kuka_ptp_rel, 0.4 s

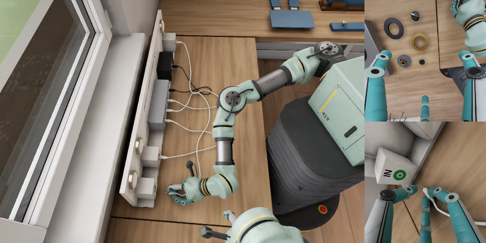R joints 84 -1 -110 70 69 -95 -43, 680 -7 733, 70 -28 -66, -61 24 -75, 21, tips 0 -26 146, 11 8 148, -12 9 149. L joints 117 34 -103 74 -112 122 -92, 561 244 991, 0 0 -100, 0 -100 0, 142, tips 0 82 147, 71 -41 147, -71 -41 147. Torso joints 212. Base. Camera 684 254 1690, -11 -50 -86, -96 29 -4

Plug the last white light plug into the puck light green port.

R: PTP_REL {A1 -0.43, A2 -0.14, A3 -0.10, A4 -0.47, A5 -0.43, A6 0.37, A7 -0.13}
R: GRIP(5.1)
L: PTP_REL {A1 -0.04, A2 -0.08, A3 -0.03, A4 -0.16, A5 0.00, A6 -0.01, A7 -0.09}
